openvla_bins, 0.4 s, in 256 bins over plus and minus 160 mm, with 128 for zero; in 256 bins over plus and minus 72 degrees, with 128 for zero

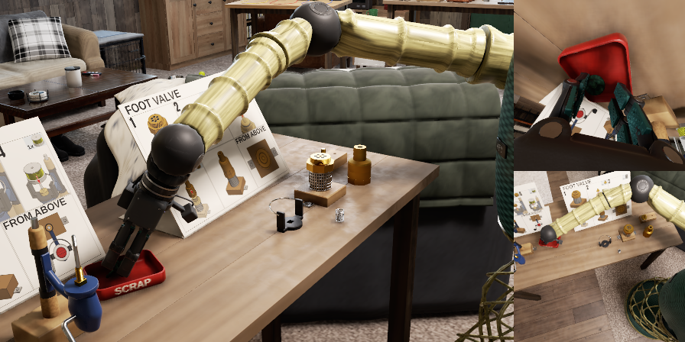R -239 150 1078, -47 80 37, -8 37 -92, 46. Base. Camera 1382, -3 -93 -37

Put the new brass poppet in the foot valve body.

128 114 123 128 128 128 105 128 128 128
